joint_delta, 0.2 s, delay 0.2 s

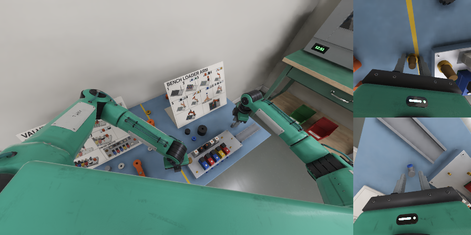R joints 43 38 -51 86 55 -92 128, 618 -289 54, 0 0 -100, -100 6 0, 36. L joints 67 21 -116 120 53 -74 129, 316 38 13, 0 0 -100, 33 -94 0, 35. Torso joints 753. Base. Camera 129 9 714, 58 8 -81, 14 -99 0

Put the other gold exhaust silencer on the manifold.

R500500500499500500500500 L504502504505505497499483 B500500500
